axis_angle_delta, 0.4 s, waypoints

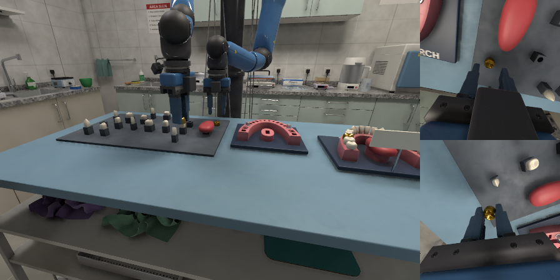R 660 -38 997, 0 0 -100, -97 25 0, 24. L 437 23 966, 0 1 -100, 8 -100 -1, 41. Base. Camera 1162 164 1151, -90 -21 -38, -23 97 0

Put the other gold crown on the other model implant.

right position: 0.0 0.0 0.0; gripper: 0.1
left position: 0.0 0.1 -4.2
base: 0.0 0.0 0.0
